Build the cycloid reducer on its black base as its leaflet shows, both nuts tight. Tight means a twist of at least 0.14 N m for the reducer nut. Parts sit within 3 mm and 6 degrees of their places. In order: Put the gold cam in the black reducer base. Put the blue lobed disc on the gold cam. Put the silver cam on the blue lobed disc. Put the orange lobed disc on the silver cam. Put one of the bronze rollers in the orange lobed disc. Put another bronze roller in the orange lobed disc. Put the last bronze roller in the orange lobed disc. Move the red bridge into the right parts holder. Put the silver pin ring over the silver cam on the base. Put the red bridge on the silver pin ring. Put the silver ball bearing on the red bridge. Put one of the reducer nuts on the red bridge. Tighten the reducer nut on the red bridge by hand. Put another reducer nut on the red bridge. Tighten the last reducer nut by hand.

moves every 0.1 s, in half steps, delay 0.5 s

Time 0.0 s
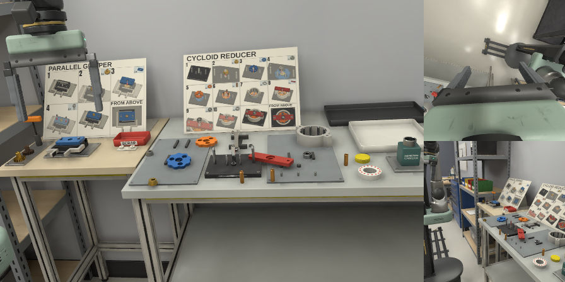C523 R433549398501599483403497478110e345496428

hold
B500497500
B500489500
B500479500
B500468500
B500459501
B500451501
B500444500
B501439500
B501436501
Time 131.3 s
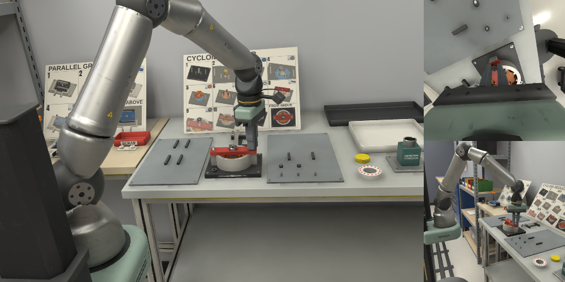C523 R518617502500600500446500416012e464511447

R500500500500608500500
R500500500500610500500
R500500500500610500500
R500500500500608500500
R500500500500608500500e488502515
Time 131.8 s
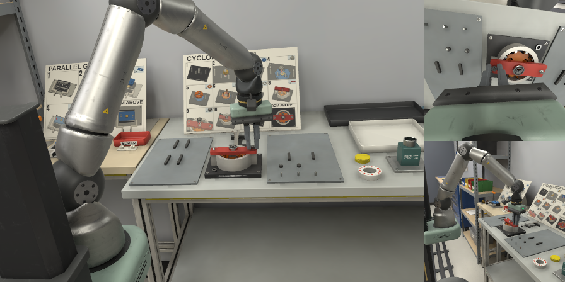C523 R518618502500600500400500505012e460510452

R500500500500608500500
R500500500500608500500
R500500500500608500500
R500500500500608500500
R500500500500608500500
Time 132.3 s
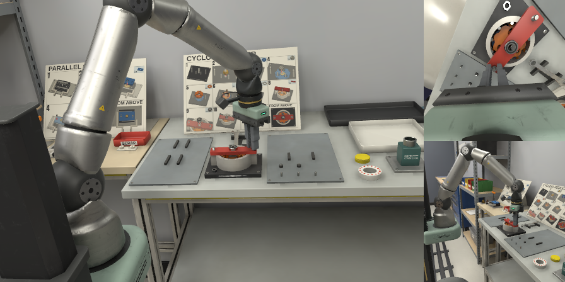C523 R518618502500600500455500589012e455511457

R500500500500608500500
R500500500500608500500
R500500500500608500500
R500500500500604500500
R500500500500586500500
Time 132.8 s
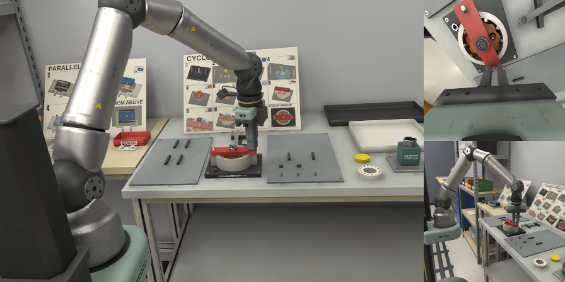C523 R518618502500600500554500584012e451512462

R500500500500560500500
R500500500500532500500
R500500500500510500510
R500500500500502500508
hold
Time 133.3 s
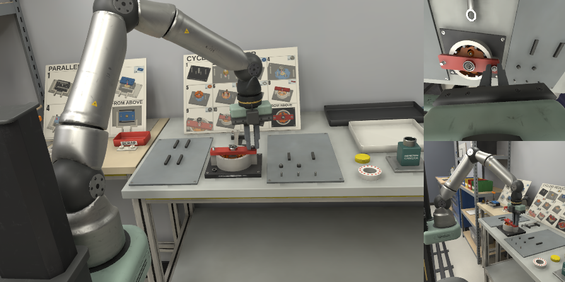C523 R518618502500600500600500506012e446514469

hold
R500500500500490500500
R500500500500452500500
R500500500499412498500
R500500500499396498500
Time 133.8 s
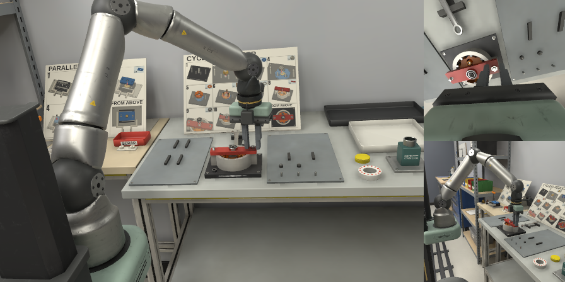C523 R518618502500600500595500467021e444515471

R500500500498392501500
R500500500498392501500
R500498500500392500500
R500500500500392500500
R500500500500392500500
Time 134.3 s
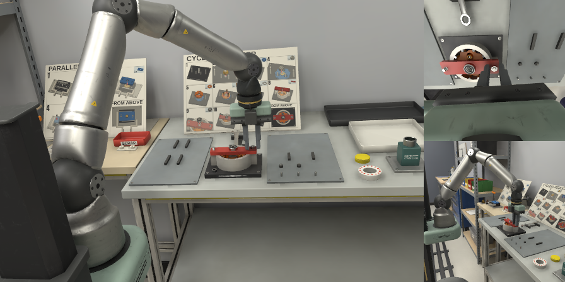C523 R518618502500600500600500503020e446514469

R500500500500392500500
R499500498498390501500
R500500500498392501500
R500500500500392500500
R500500500500392500500
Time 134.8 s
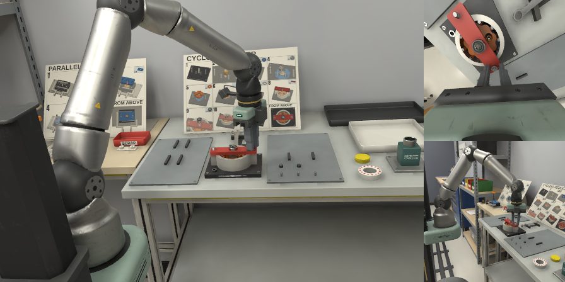C523 R518618502500600500548500588020e451512462

R500500500500392500500
R500500500500392500500
R500500500498392501500
R500500500498392501500
R500500500500392500500
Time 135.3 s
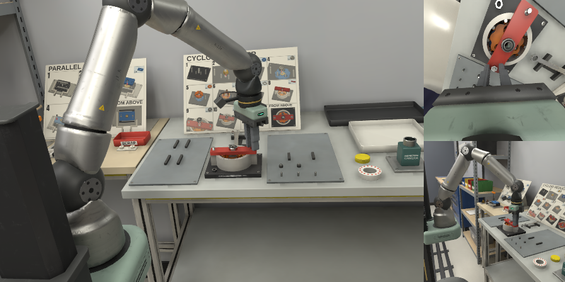C523 R518618502500600500448500585020e456511456

R500500500500392500500
R500500500500390500500
R500500500500390500500
R500500500500392500500
R500500500500392500500
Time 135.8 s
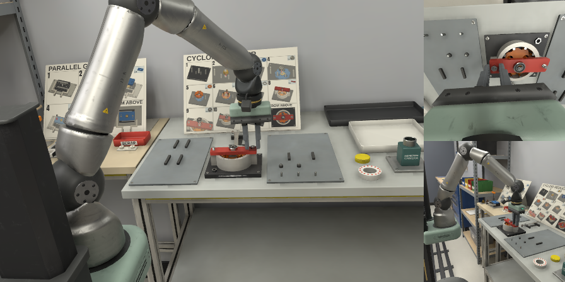C523 R518618502500600500400500498020e460510451

R500500500500396500500
R500500500500416500500
R500500500500440500500
R500500500500468500500
hold
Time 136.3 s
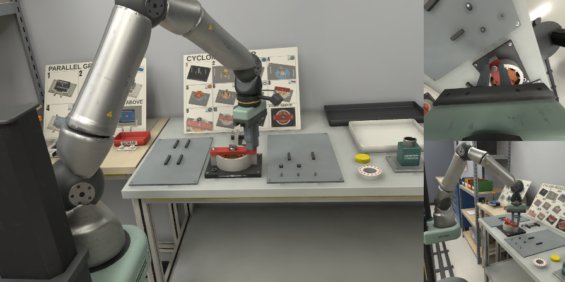C523 R517618502500600500444500417020e465511446

hold
R500500500500500500480
hold
hold
hold
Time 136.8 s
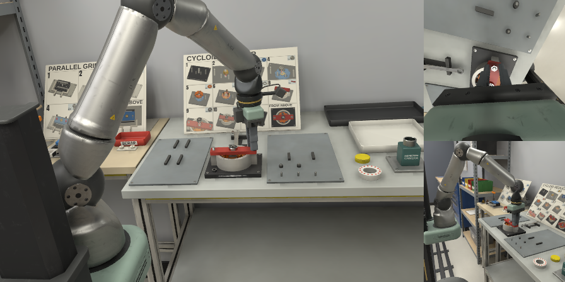C523 R518618501500600500519500402020e468511442

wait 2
R500500500500546500500
R500500500500594500500
R500500500500608500500
R500500500500608500500
R500500500500608500500
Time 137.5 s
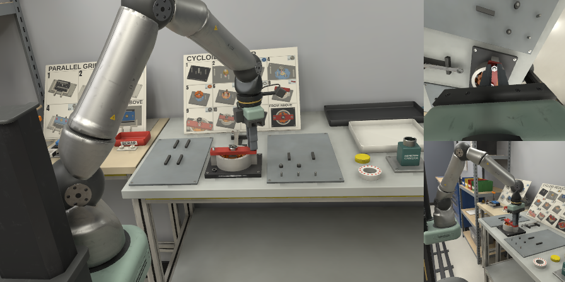C523 R518618502500600500520500402012e468511442

R500500500500608500500
R500500500500608500500
R500500500500608500500
R500500500500608500500
R500500500500608500500
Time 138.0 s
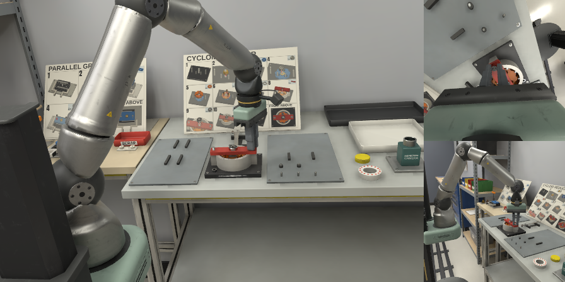C523 R518618502500600500446500416012e464511446

R500500500500610500500
R500500500500608500500
R500500500500608500500
R500500500500608500500
R500500500500608500500
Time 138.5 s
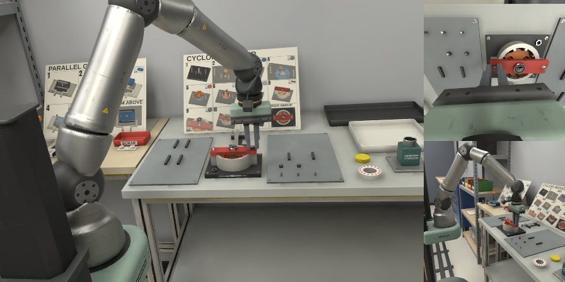C523 R518618502500600500401500515012e460510452

R500500500500608500500e488502515
R500500500500608500500
R500500500500608500500
R500500500500608500500
R500500500500608500500
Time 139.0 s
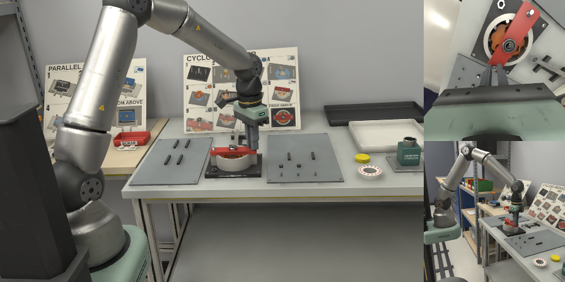C523 R518618502500600500454500589012e455511457

R500500500500608500500
R500500500499606498500
R500500500499590498500
R500500500500568500500
R500500500502538499500
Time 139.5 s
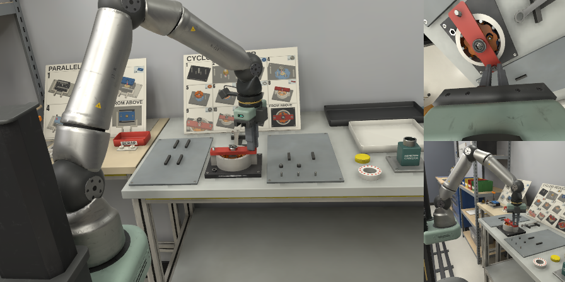C523 R518618502500600500563500578012e451512462

hold
hold
R500500500500502500511
hold
hold
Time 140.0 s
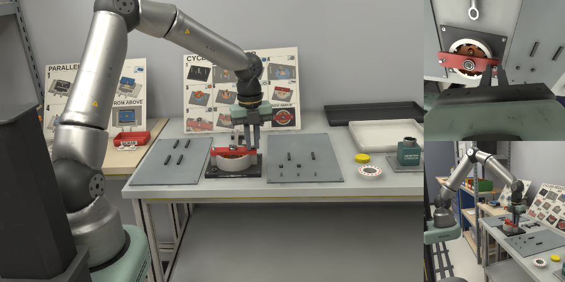C523 R518618502500600500600500509012e447514468

hold
hold
hold
R500484500
R497468499500496500500
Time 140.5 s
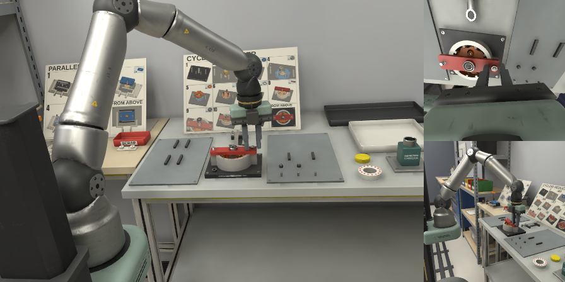C523 R518618502500600500600500506023e446514469

R489458497500476500500
R481456495500456500500
R474470492500442500500
R470488490498434501503
R469498491498432501500
R470500490500432500500
R470500490500432500500
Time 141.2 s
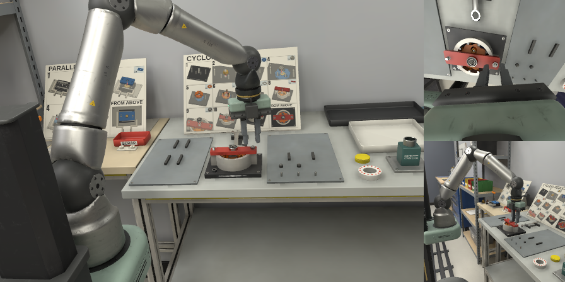C523 R517613501500600500600500510023e445512465

R469502491500432500500
R470502493500432500500
R471502492500432500503
R470502490500432500500
R470500490500432500500
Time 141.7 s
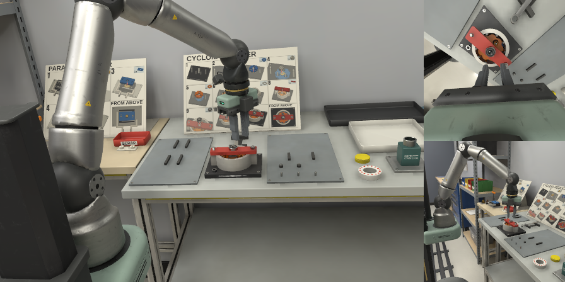C523 R509608499500600500573500569026e442506456

R469502491498432501500
R469502491498432501500
R470504493500430500500
R471508492500432500500
R474520492500442500500
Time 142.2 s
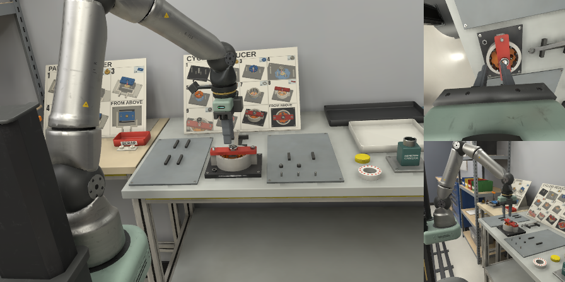C523 R500608497500600501515499599029e439502448

R480532494500454500500
R488532496500474500500
R497522499
R500510500
hold
